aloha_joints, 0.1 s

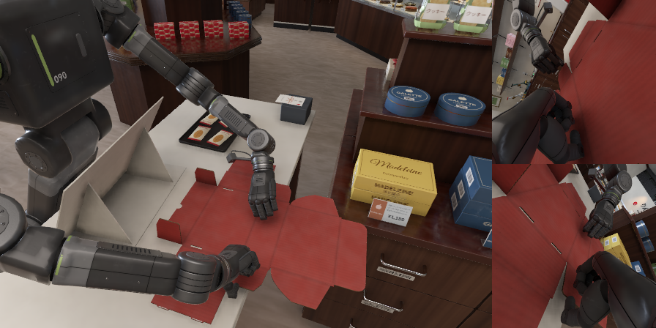R joints 57 36 -83 58 123 -42 -101, 549 -189 817, 31 9 -95, 2 99 10, 1, tips 17 22 108, 20 33 76, 6 43 74, -10 40 66, -21 39 60. L joints 44 15 -55 52 92 -44 -93, 553 19 802, 35 -19 -92, 2 98 -19, 0, tips 15 -26 104, 19 -33 76, 6 -44 74, -10 -40 66, -22 -39 59. Torso joints 390. Base. Camera 667 -560 1470, -22 75 -62, 96 29 1
[0.771, 0.254, -0.963, 0.912, 1.600, -0.769, -1.616, 0.00, 0.015, -0.026, 0.104, 0.019, -0.033, 0.076, 0.006, -0.044, 0.074, -0.010, -0.040, 0.066, -0.022, -0.039, 0.059, 1.001, 0.637, -1.444, 1.018, 2.149, -0.725, -1.770, 0.01, 0.017, 0.022, 0.108, 0.020, 0.033, 0.076, 0.006, 0.043, 0.074, -0.010, 0.040, 0.066, -0.021, 0.039, 0.060, 0.390, 0.000, 0.000, 0.000]

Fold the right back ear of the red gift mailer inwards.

[0.758, 0.230, -0.938, 0.853, 1.642, -0.780, -1.697, 0.00, 0.017, -0.024, 0.107, 0.019, -0.034, 0.076, 0.006, -0.044, 0.074, -0.010, -0.040, 0.066, -0.021, -0.039, 0.060, 0.978, 0.652, -1.380, 1.039, 2.205, -0.753, -1.805, 0.00, 0.017, 0.024, 0.106, 0.019, 0.033, 0.076, 0.006, 0.043, 0.075, -0.010, 0.040, 0.065, -0.021, 0.039, 0.060, 0.389, 0.000, 0.000, 0.000]
